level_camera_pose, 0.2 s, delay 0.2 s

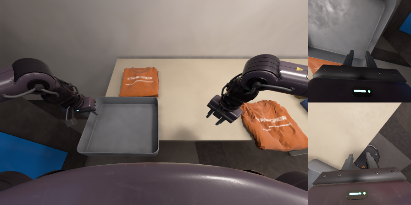R 283 476 235, 1 100 0, 65 -1 -76, 40. L -307 477 265, 0 98 17, -98 3 -18, 36. Base. Head 0 55. Camera 651, 0 82 57, 100 0 0
R571619309501600500565499424040 L423619316500598517402503482036 B500500500 E500500

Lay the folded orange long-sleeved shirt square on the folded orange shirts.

B502571500
